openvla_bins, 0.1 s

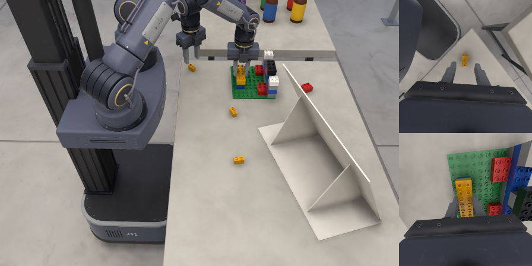R 158 -232 1283, 0 67 74, 100 1 -2, 30. L -31 -298 1330, 1 67 74, 76 -49 43, 42. Base. Camera 851, 0 -67 -75

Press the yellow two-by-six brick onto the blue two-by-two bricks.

128 128 128 128 128 128 0 128 128 128 128 128 128 98 128 128 128
